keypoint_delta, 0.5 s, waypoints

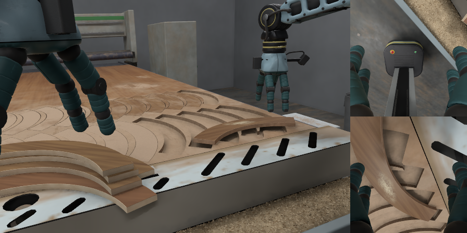R 260 187 735, -1 100 -1, -5 -1 -100, 112, tips 19 -66 131, 19 66 131, -19 66 131, -19 -66 131. L -120 86 221, 0 100 0, 38 0 92, 112, tips 19 66 131, 19 -66 131, -19 -66 131, -19 66 131. Camera 1079, -1 29 96, 100 4 0

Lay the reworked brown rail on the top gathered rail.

R528546571491498503514501503t500500500i500500500m500500500r500500500 L500500500
